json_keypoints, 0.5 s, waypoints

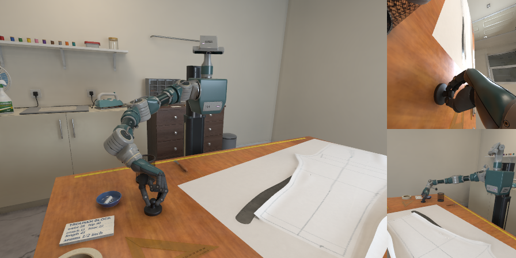R 614 -515 794, 50 -13 -86, 25 97 0, 11, tips 15 32 125, 24 58 126, 6 58 125, -10 40 66, -21 39 60. Camera 1180 -672 1182, -86 45 -25, 46 89 3
{"arm": {"points": [553.8, -499.3, 897.0, 609.9, -529.7, 794.2, 617.6, -499.3, 794.2], "thumb": [15.0, 31.6, 124.5], "index": [23.8, 57.6, 125.9], "middle": [6.3, 58.4, 125.3], "ring": [-9.7, 40.3, 66.2], "little": [-20.8, 39.3, 59.6]}}

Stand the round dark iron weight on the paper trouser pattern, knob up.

{"arm": {"points": [554.6, -501.5, 926.4, 612.1, -526.4, 823.6, 617.1, -507.1, 823.6], "thumb": [16.0, 40.2, 121.5], "index": [22.4, 52.9, 123.3], "middle": [6.2, 52.7, 123.3], "ring": [-9.7, 40.2, 60.4], "little": [-20.1, 39.4, 55.4]}}
